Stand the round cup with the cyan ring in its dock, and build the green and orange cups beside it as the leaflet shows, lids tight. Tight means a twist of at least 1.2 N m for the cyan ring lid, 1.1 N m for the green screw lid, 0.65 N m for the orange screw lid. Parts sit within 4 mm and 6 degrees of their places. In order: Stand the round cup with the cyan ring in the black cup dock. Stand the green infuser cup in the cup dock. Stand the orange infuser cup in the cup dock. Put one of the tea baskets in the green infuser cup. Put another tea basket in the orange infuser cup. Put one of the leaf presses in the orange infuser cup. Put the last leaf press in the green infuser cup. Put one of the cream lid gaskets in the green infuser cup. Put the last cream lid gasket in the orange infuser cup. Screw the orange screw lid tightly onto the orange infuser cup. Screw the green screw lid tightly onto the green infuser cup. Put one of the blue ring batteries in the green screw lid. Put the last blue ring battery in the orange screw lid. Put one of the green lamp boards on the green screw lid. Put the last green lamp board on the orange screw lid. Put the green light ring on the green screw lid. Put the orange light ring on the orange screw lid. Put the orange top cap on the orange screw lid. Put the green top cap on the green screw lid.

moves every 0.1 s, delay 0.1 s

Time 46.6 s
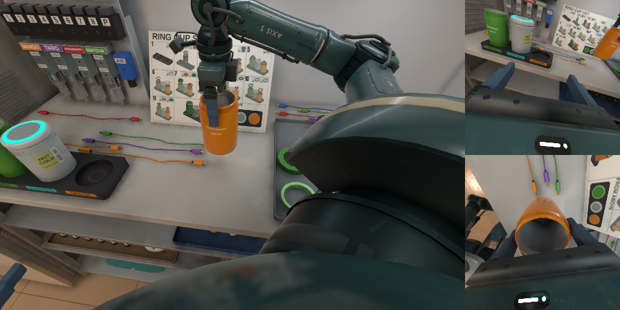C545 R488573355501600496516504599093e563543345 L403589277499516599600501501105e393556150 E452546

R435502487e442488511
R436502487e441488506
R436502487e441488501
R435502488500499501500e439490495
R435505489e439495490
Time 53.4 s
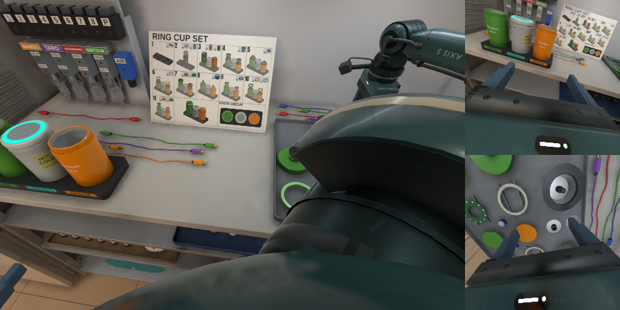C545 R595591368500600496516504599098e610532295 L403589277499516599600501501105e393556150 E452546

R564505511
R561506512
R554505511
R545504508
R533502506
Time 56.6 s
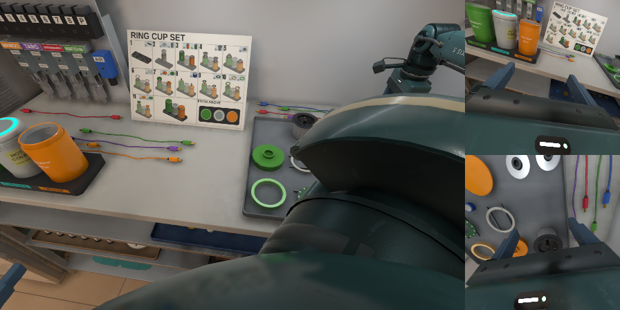C545 R615594377501600497516503599098e606534304 L403589277499516599600501501105e392556150 E452546

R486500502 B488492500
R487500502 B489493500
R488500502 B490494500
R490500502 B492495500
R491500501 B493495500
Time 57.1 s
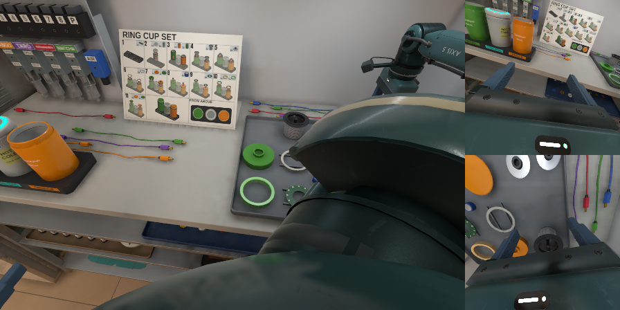C545 R608594378501600496516503599098e606533305 L403589277499516599600501501105e393556150 E452546

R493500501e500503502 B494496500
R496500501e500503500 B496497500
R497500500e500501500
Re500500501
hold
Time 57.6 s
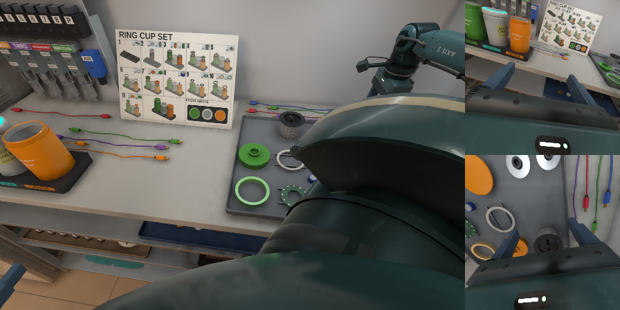C545 R605594379501600497516503599098e606534305 L403589277499516599600501501105e393556150 E452546

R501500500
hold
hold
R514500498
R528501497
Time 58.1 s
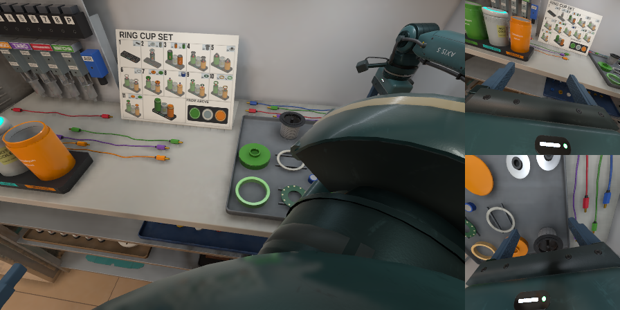C545 R606595379501600497516503599098e606534305 L403590277499516599600501501105e393556150 E452546

R538501494
R538500494
R531499494
R521500496
R511501498
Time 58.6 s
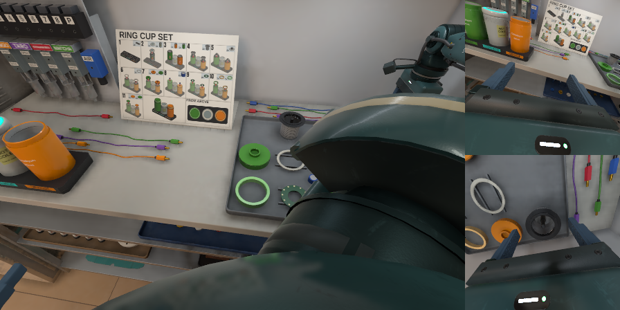C545 R623595376500600497516503599098e606534304 L403590277499516599600501501105e393556150 E452546

hold
hold
hold
R500500500500501500500
hold
hold
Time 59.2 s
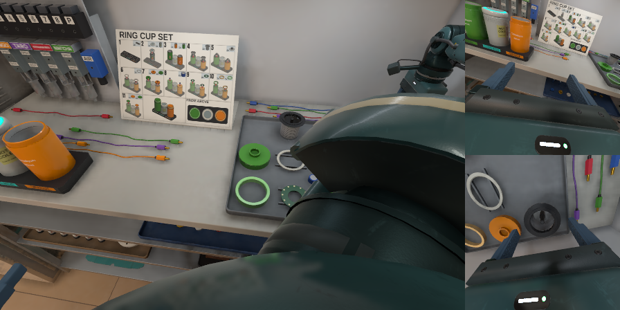C545 R625595376501600497517503599098e606534305 L403590277499516599600501501105e393556150 E452546

R500510500
R501520499
R500521500e500509502
R500515500
R499508500
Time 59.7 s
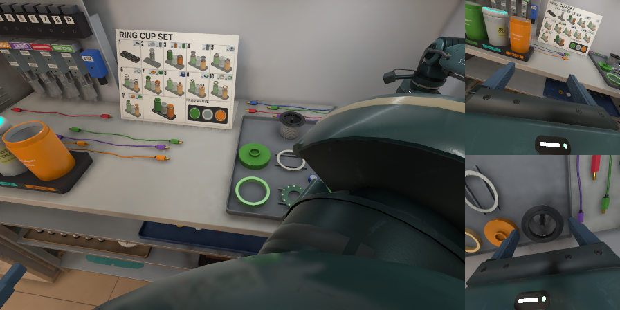C545 R625602376501600496517503599098e606536305 L403589277499516599600501501105e393556150 E452546

hold
hold
R500500500500500500475
hold
hold
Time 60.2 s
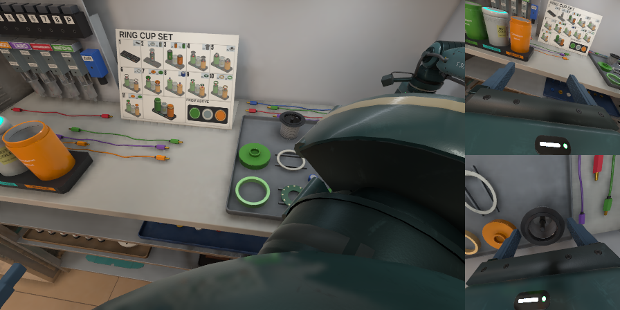C545 R625603375501600496517503599088e606537305 L403589277499516599600501501105e393556150 E452546

hold
R500498500
R500487501
R500473501
R499461500
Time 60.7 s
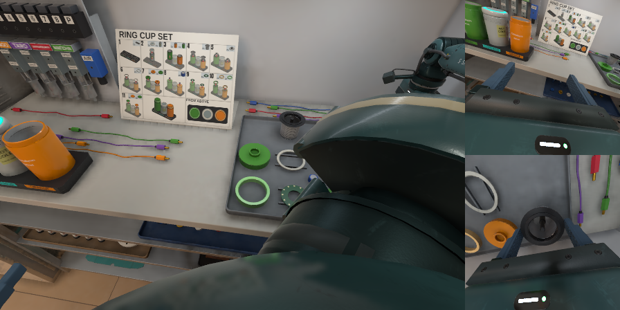C545 R625598376501600496517503599083e606535305 L403589277499516599600501501105e393556150 E452546

R499455499
R500453499e500491500
R501454499
R500456500
R500457500
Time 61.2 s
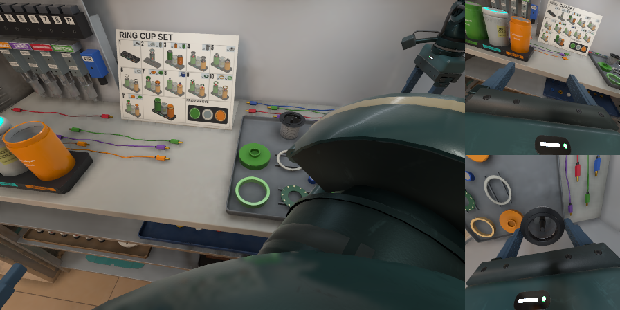C545 R625577375501600497517503599083e606531304 L403590277499516599600501501105e393556150 E452546

R499457501
R500460501
R500468501e493482507
R500478500e494481503
R500488500
